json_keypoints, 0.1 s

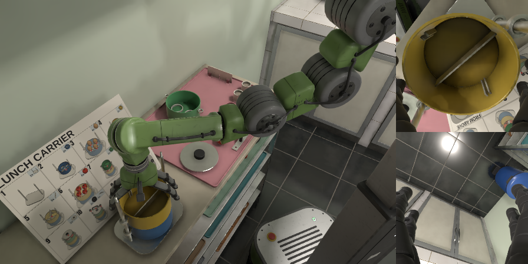R 409 -397 201, 0 0 -100, 42 91 0, 126, tips 18 -74 147, 18 74 147, -18 74 147, -18 -74 147. L 141 681 127, -1 0 -100, 20 98 0, 126, tips 18 87 138, 18 -88 138, -18 -88 138, -18 87 138. Base. Camera -333 711 859, 64 -26 -72, -37 -93 0
{"right": {"points": [408.6, -397.0, 321.2, 377.6, -463.0, 201.1, 439.5, -330.6, 201.3], "thumb": [18.4, -73.8, 146.7], "index": [18.4, 73.7, 146.7], "middle": [-18.4, 73.7, 146.7], "ring": [-18.4, -73.7, 146.7]}, "left": {"points": [142.0, 681.3, 247.3, 155.7, 752.9, 127.3, 126.9, 609.7, 127.4], "thumb": [18.2, 87.0, 138.1], "index": [18.4, -87.6, 138.1], "middle": [-18.4, -87.5, 138.1], "ring": [-18.4, 87.4, 138.1]}, "base": [0.0, 0.0, 0.000]}

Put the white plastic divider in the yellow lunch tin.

{"right": {"points": [408.4, -397.4, 321.1, 377.4, -463.3, 200.9, 439.3, -330.9, 201.3], "index": [18.4, 73.6, 146.7], "middle": [-18.4, 73.6, 146.7], "ring": [-18.4, -73.6, 146.7]}, "left": {"points": [141.5, 680.9, 247.4, 155.1, 752.5, 127.3, 126.4, 609.2, 127.5], "thumb": [18.2, 87.0, 138.9], "index": [18.4, -86.9, 137.9], "middle": [-18.4, -88.3, 137.6], "ring": [-18.4, 87.6, 138.8]}}
